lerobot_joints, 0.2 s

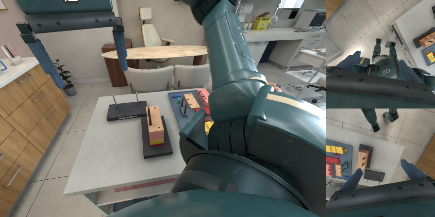R joints 133 44 -91 107 -50 108 -96, 337 -173 1271, 0 0 -100, 25 97 0, 110. L joints 152 33 -90 94 -32 115 -105, 257 131 1388, 0 0 -100, 0 -100 0, 110. Torso joints 439. Base. Head -52 40. Camera 82 -67 1377, 47 -60 -64, -79 -62 0
{"right_j1.pos": 133.3, "right_j2.pos": 44.2, "right_j3.pos": -90.8, "right_j4.pos": 107.1, "right_j5.pos": -50.3, "right_j6.pos": 107.7, "right_j7.pos": -96.3, "right_grip.pos": 100, "left_j1.pos": 151.6, "left_j2.pos": 33.4, "left_j3.pos": -90.1, "left_j4.pos": 94.2, "left_j5.pos": -31.9, "left_j6.pos": 115.3, "left_j7.pos": -104.9, "left_grip.pos": 100, "t1.pos": 439.4, "forward.pos": 0.0, "left.pos": 0.0, "turn_left.pos": 0.0, "pan.pos": -51.9, "tilt.pos": 39.9}

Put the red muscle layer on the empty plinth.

{"right_j1.pos": 132.6, "right_j2.pos": 45.6, "right_j3.pos": -92.6, "right_j4.pos": 107.4, "right_j5.pos": -52.1, "right_j6.pos": 106.8, "right_j7.pos": -91.4, "right_grip.pos": 100, "left_j1.pos": 151.6, "left_j2.pos": 33.4, "left_j3.pos": -90.1, "left_j4.pos": 94.2, "left_j5.pos": -31.9, "left_j6.pos": 115.3, "left_j7.pos": -104.9, "left_grip.pos": 100, "t1.pos": 439.3, "forward.pos": 0.0, "left.pos": 0.1, "turn_left.pos": 0.0, "pan.pos": -51.9, "tilt.pos": 39.9}
